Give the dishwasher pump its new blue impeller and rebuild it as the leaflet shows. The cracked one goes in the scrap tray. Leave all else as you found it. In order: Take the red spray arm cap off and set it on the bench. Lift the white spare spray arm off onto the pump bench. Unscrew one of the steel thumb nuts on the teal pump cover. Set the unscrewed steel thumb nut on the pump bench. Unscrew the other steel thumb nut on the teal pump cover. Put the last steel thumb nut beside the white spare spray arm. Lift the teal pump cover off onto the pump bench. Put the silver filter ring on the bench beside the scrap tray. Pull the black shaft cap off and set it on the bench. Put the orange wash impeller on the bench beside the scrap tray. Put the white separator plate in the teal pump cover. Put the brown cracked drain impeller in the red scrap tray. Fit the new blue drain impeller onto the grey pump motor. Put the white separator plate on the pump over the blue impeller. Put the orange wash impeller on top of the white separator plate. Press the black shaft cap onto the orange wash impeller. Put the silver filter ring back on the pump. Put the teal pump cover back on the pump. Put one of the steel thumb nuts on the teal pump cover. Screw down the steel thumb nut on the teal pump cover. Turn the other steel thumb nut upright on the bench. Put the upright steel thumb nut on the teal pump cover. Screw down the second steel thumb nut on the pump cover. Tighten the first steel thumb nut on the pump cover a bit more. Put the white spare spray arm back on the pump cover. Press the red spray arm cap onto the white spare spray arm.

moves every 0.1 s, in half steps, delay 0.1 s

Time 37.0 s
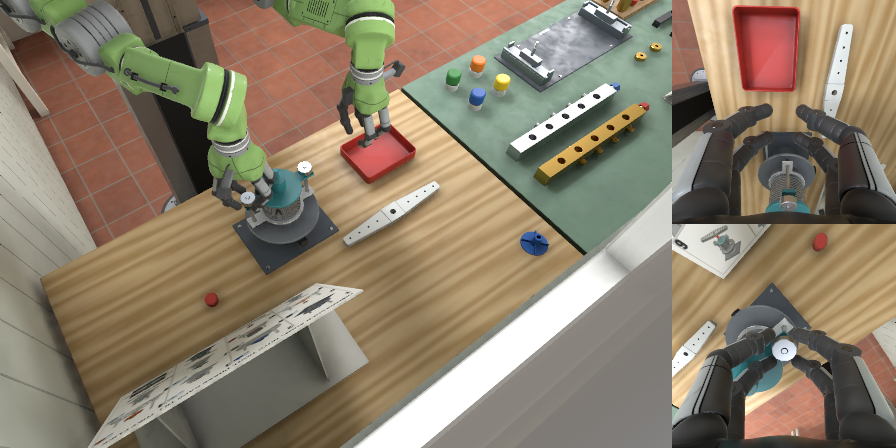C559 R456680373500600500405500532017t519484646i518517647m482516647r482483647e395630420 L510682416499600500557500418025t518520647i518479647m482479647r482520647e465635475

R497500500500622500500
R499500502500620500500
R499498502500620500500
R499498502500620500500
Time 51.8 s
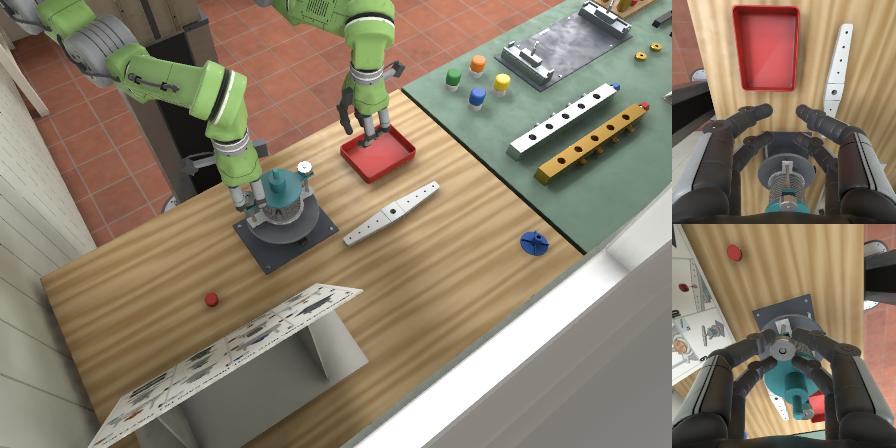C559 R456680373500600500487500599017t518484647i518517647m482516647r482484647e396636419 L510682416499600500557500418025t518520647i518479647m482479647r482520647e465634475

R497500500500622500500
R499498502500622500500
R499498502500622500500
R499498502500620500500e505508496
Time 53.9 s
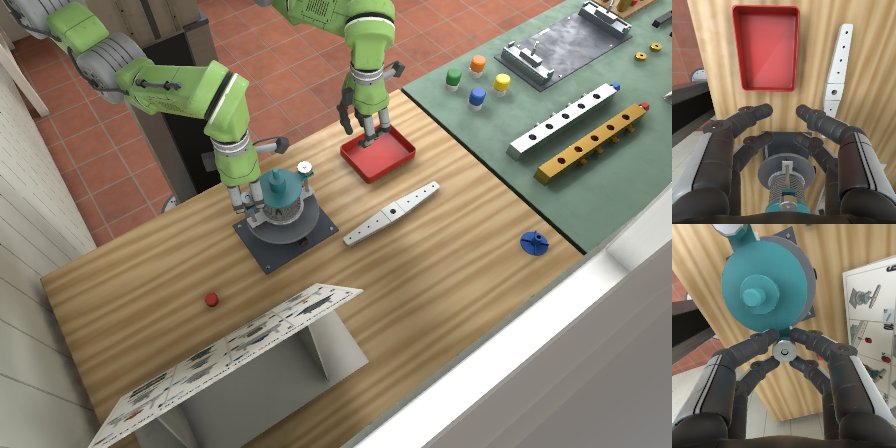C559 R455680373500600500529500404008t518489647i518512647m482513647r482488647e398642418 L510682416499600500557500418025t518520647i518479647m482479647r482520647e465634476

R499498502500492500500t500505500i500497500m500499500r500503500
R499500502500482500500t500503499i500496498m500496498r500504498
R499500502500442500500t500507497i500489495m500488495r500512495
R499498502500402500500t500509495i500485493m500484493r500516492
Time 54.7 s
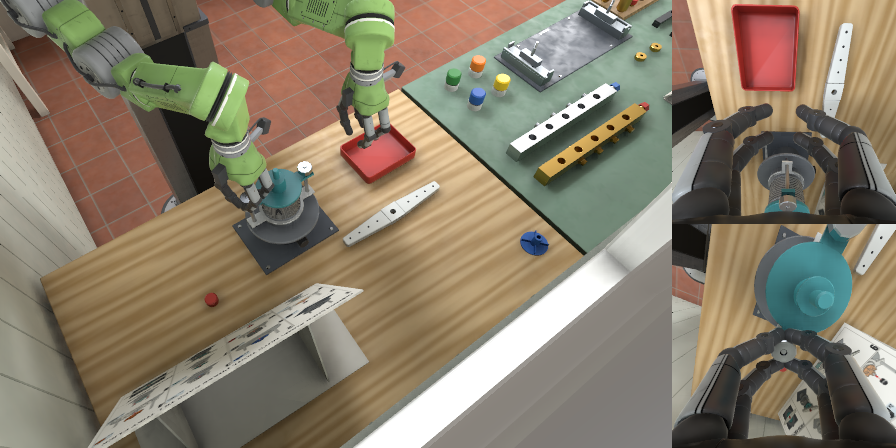C559 R455680372500600501595500470000t519495646i518507645m482505645r482495645e397638418 L510682416499600500557500418025t518520647i518479647m482479647r482520647e465634476

R499496504498378499500
R498496503500378500500m500484492r500517492
R498496503500378500500
R498496503500378500500
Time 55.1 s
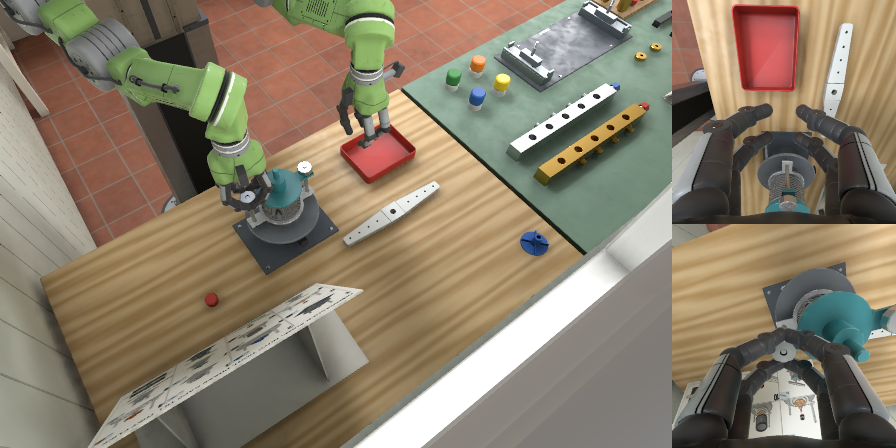C559 R456680372500600500583500555000t520496645i518505645m482505645r482495645e396634419 L510682416499600500557500418025t518520647i518479647m482479647r482520647e465634476

R498496503500378500500
R498496503500378500500
R499496502498378499500
R499496502498378499500
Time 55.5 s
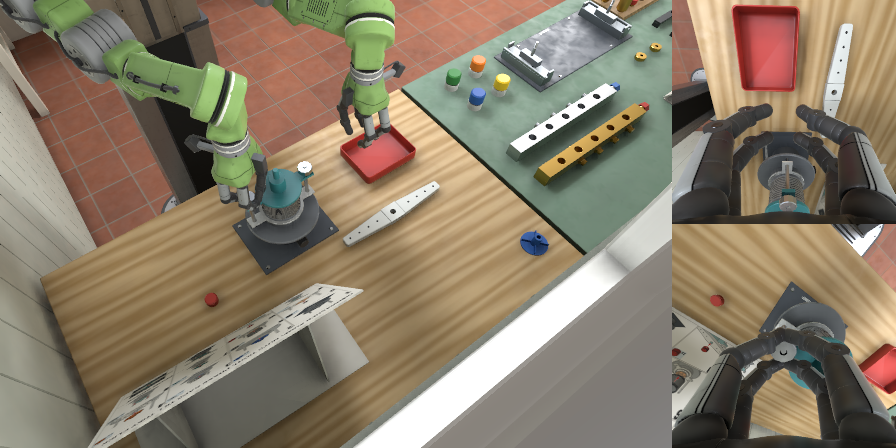C559 R456680372500600500509500600000t520496645i518505645m482504645r482495645e395630420 L510682416499600500557500418025t518520647i518479647m482479647r482520647e465634476

R499496502500378500500
R499496502500378500500
R499496502500380500500
R498496503498378499500e500492500
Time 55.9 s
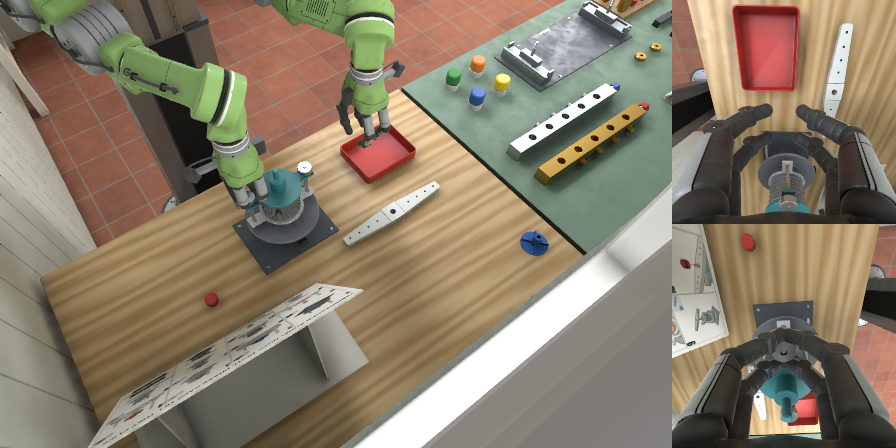C559 R456680373500600500437500577000t520497645i518505645m482504645r482495645e395627420 L510682416499600500557500418025t518520647i518479647m482479647r482520647e465634476

R498496503498378499500
R499496502500378500500e501498498
R500496503500378500500
R500496503500378500500
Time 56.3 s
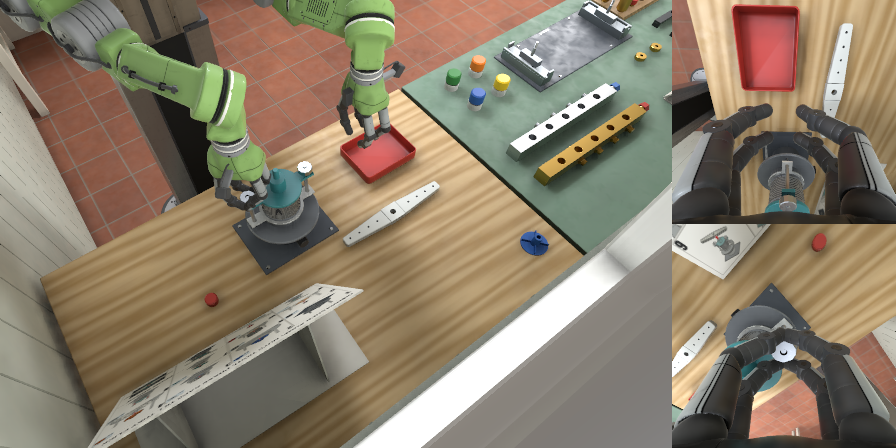C559 R456680373500600500401500488000t520497645i518506645m482504645r482495645e395626420 L510682416499600500557500418025t518520647i518479647m482479647r482520647e465634475

R500496503500378500500
R499496504500388500500
R499492504498428499500
R499490504498472499500
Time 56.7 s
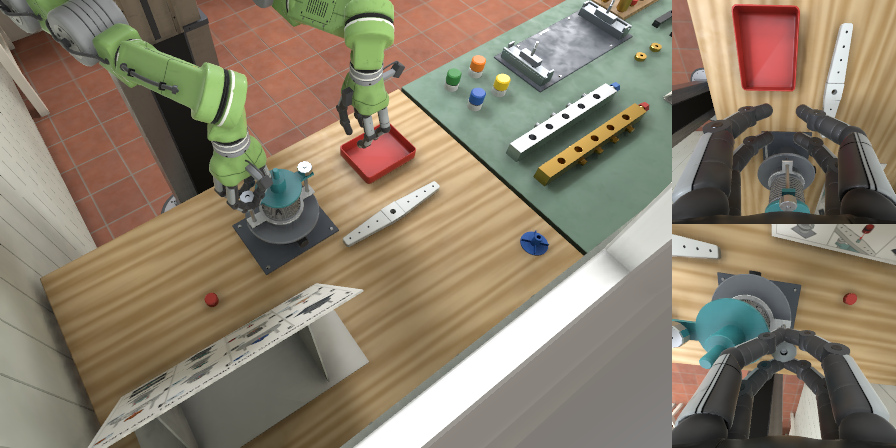C559 R456680373500600500441500419000t520497645i518506645m482504645r482496645e395622420 L510682416499600500557500418025t518520647i518479647m482479647r482520647e465634475

Re506528495
Re507528493
hold
hold
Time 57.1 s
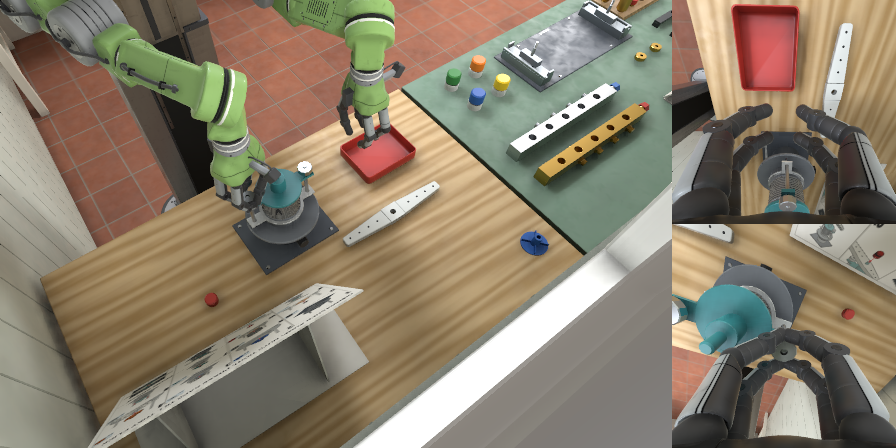C559 R456680373500600500446500416000t520497645i518506645m482504645r482496645e394623420 L510682416499600500557500418025t518520647i518479647m482479647r482520647e465634476

hold
hold
L499498504
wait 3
R498498503500500500500
hold
hold
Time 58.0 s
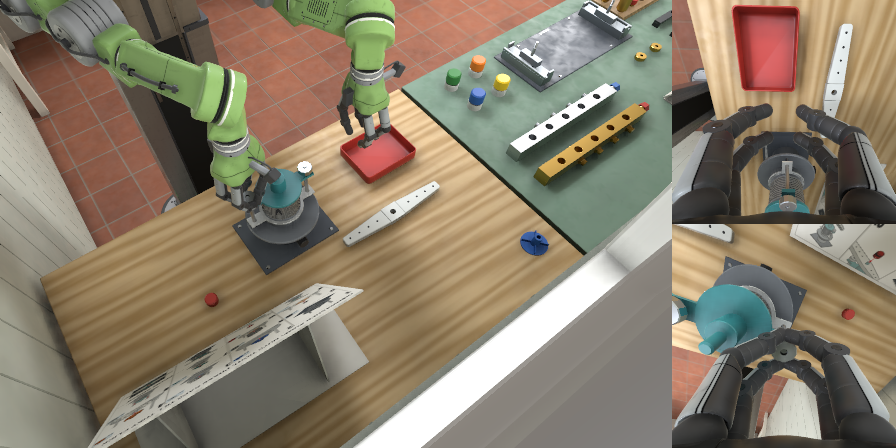C559 R456680373500600500446500416000t520497645i518506645m482504645r482496645e395623420 L510682416499600500557500418025t518520647i518479647m482479647r482520647e465634476

hold
R499498502500500500500
L498498503
hold
hold
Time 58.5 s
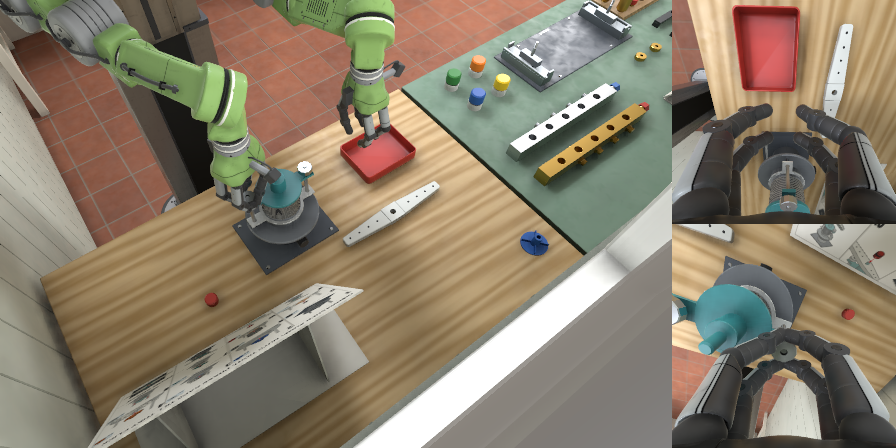C559 R456680373500600500446500416000t520497645i518506645m482504645r482496645e395623420 L510682416499600500557500418025t518520647i518479647m482479647r482520647e465634476

R499494502500504500500i500483492r500516491
R500490503501506498500t499504497i500490495m500491495r500509495
R499490504501506498500t499494500i500502499m500504499r500497499
R499490504498506499500t499488501i500510501m500511501r500489501
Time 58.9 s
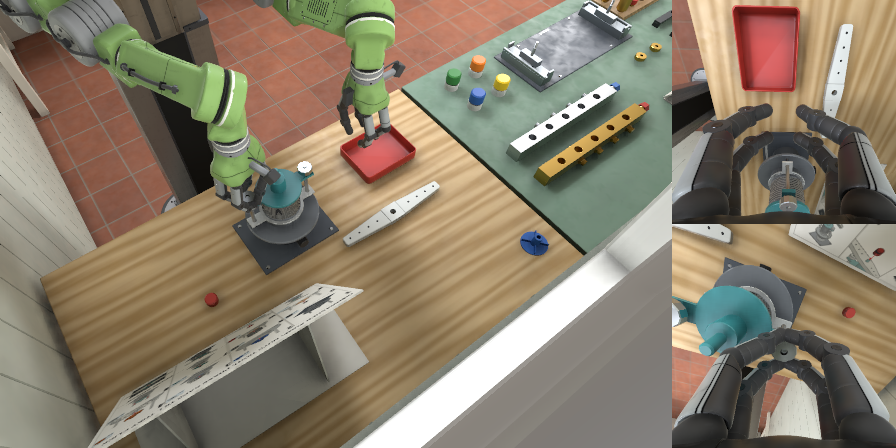C559 R456680373500600501444501417000t520495645i518506645m482506645r482495645e395623420 L510682416499600500557500418025t518520647i518479647m482479647r482520647e465634476

R499492504498508499500t499488501i500511501m500512501r500488501
R498494503500518500500t499490502i500510502m500510502r500488502
R497500500500552500500t500497501m500506501r500494501
R498502499500590500500i500502500m500501500r500499500
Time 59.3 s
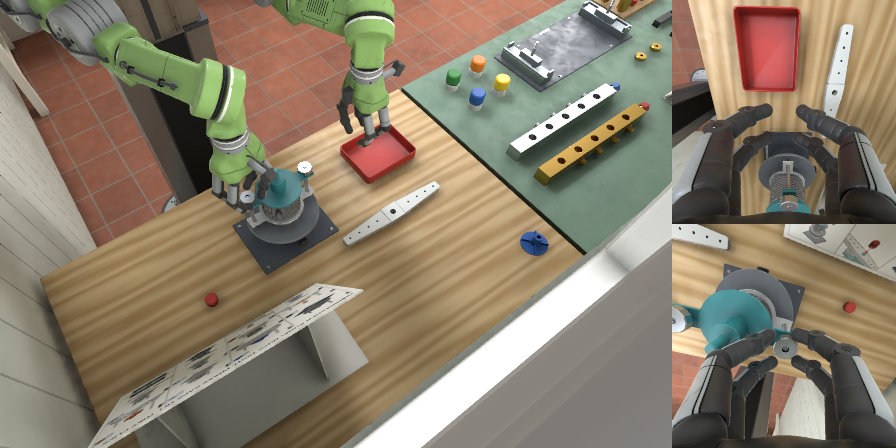C559 R456678374501600500429500429019t518482647i518518647m482518647r482482647e395624420 L510682416499600500557500418025t518520647i518479647m482479647r482520647e465634476

R497502500500608500500i500499500m500499500
R497500500500612500500t500501500m500498500r500502500
R496500502500612500500
R498500503500612500500
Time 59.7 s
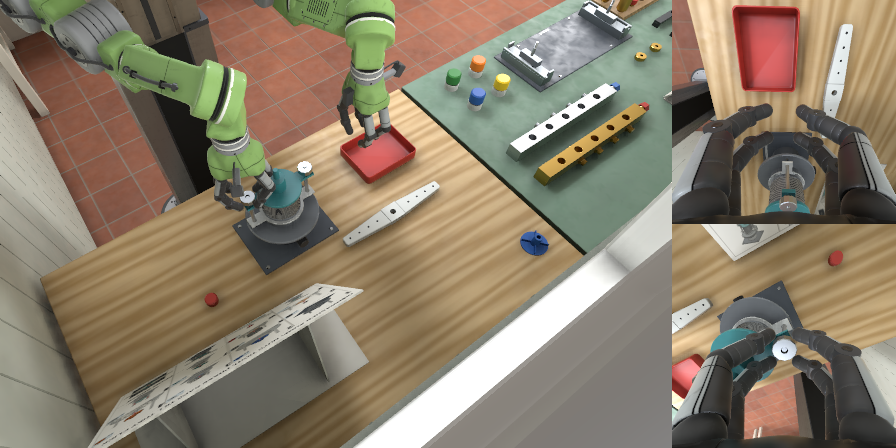C559 R456679373500600500400500502017t519484647i518517647m482517647r482483647e395628420 L510682416499600500557500418025t518520647i518479647m482479647r482520647e465634476

R498500503500612500500
R499500502500612500500
R499500502500612500500
R500500500500612500500
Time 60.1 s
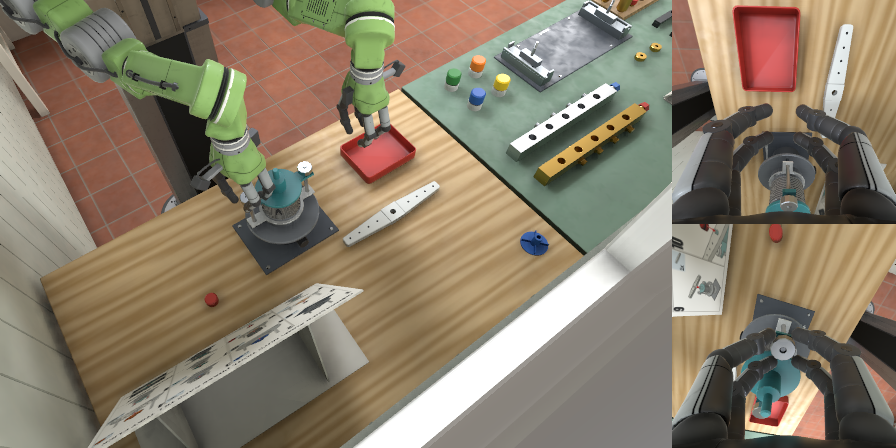C559 R456679373500600499434500575017t519484647i518517647m482516647r482484647e396633419 L510682416499600500557500418025t518520647i518479647m482479647r482520647e465634476

R497500500500612500500
R497500500500612500500
R499500502500612500500
R499500502500606500500
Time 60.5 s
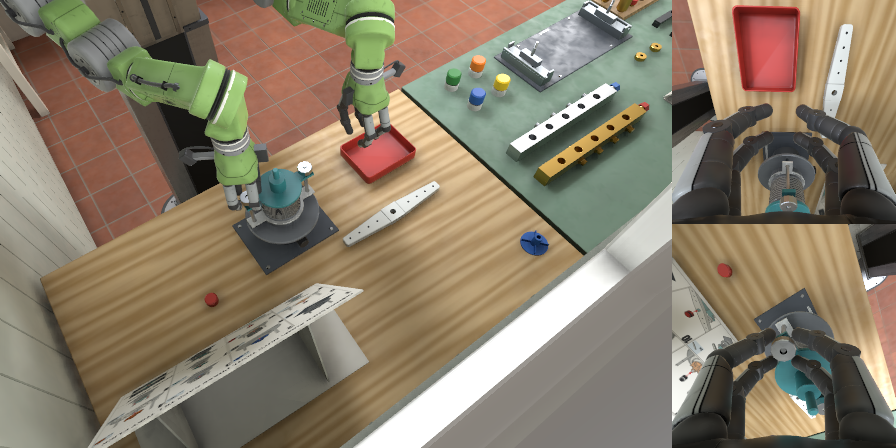C559 R456679373500600500500500600017t519484647i518517647m482516647r482484647e396636419 L510682416499600500557500418025t518520647i518479647m482479647r482520647e465634476

R499498502500566500500
R497500500500524500500
hold
hold
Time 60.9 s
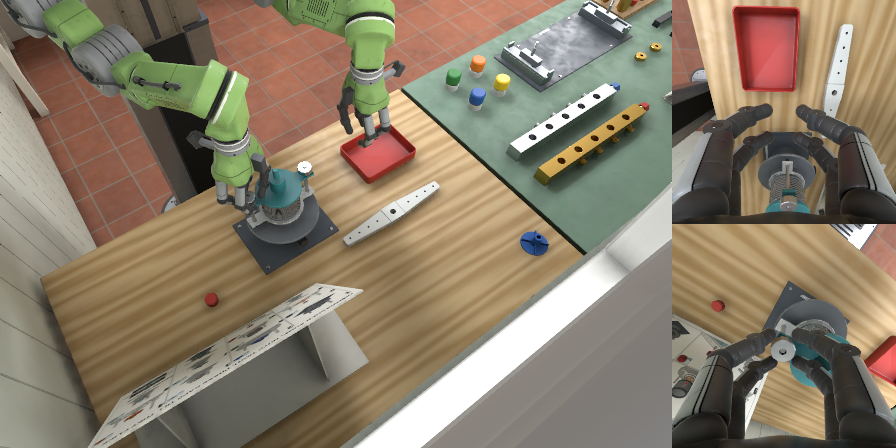C559 R456680372500600500539500592017t519484647i518517647m482516647r482484647e397639418 L510682416499600500557500418025t518520647i518479647m482479647r482520647e465634476

hold
R498498503
Rt500505500i500494500m500495500r500505500
R499498502501498498500
R497498500501496498500t500505500i500494500m500495500r500505500
R497498500500494500500t500506500i500494500m500494500r500506500
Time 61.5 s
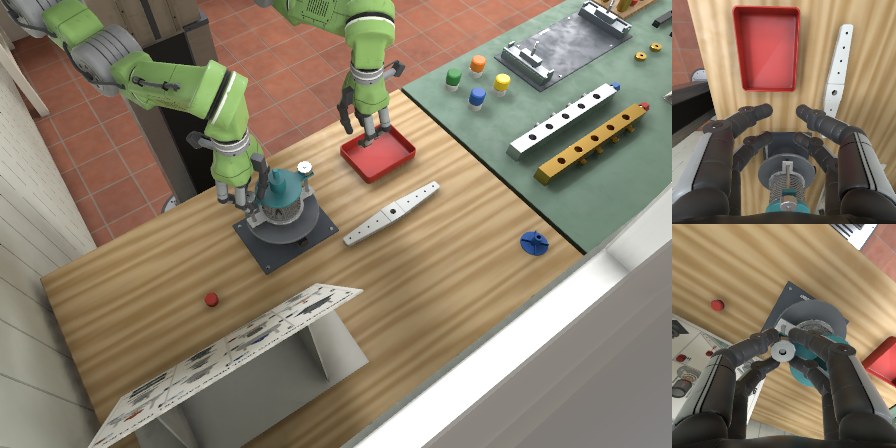C559 R456679373500600500538500593008t519488647i518512647m482512647r482488647e397639418 L510682416499600500557500418025t518520647i518479647m482479647r482520647e465634476

R499500502500492500500t500506500i500494500m500494500r500506500
R499500502500490500500t500506499i500494499m500499499r500501499
R498500503500466500500t499504498i500494497m500494497r500506497
R499500502500428500500t499508495i500487493m500487493r500513493
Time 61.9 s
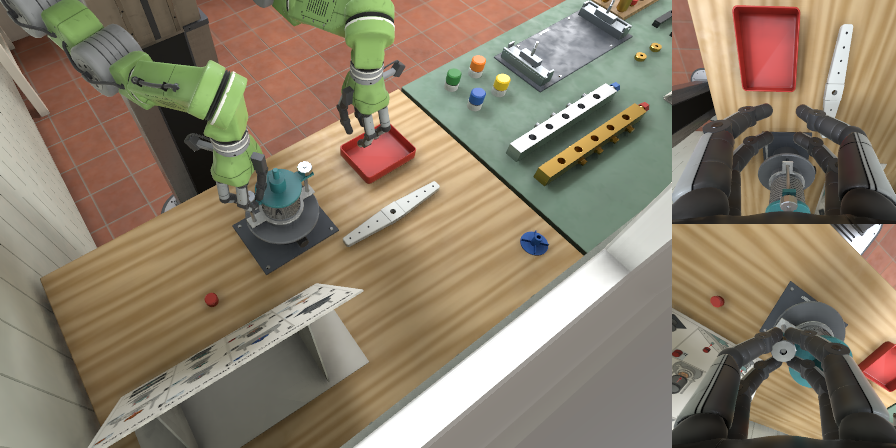C559 R456680373500600500525500597000t519492647i518508647m482510647r482490647e397638418 L510682416499600500557500418025t518520647i518479647m482479647r482520647e465634476

R499498502500398500500t499512493i500481489m500480490r500520490
R499498502498388499500i500483491m500483492r500518491
R499496502498388499500t499512494i500482491m500484492r500519491
R499498502498388499500
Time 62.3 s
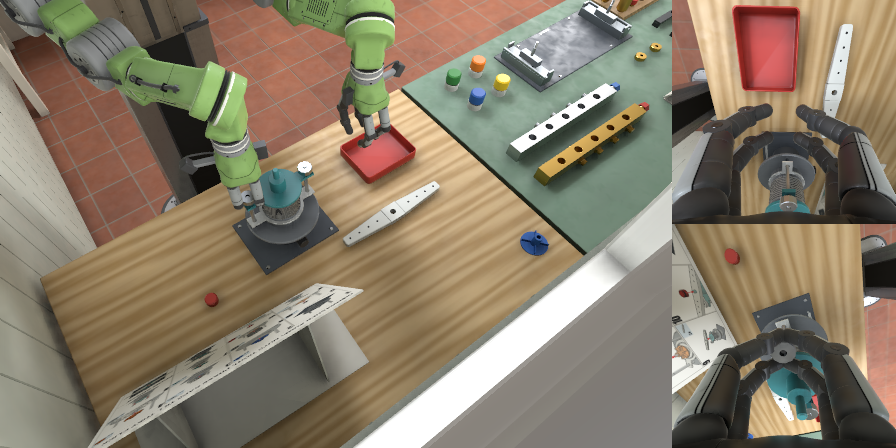C559 R456680373500600500450500587000t519496645i518505645m482505645r482493645e396635419 L510682416499600500557500418025t518520647i518479647m482479647r482520647e465634476

R499498502500388500500t499509495
R499498502500388500500
R499498502500388500500
R498498503498388499500
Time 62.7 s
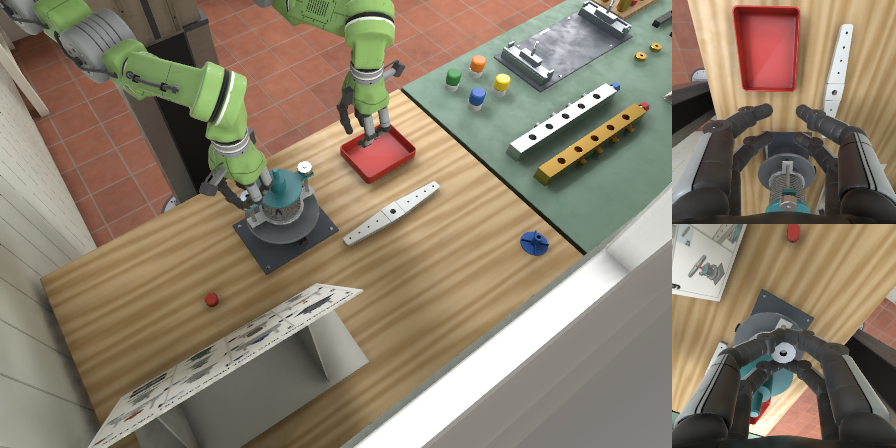C559 R456680373500600500403500522000t519496644i518505645m482504644r482494645e396631419 L510682416499600500557500418025t518520647i518479647m482479647r482520647e465634476

R498498503498388499500
R500498503500388500500
R500498503500388500500
R499498502500388500500
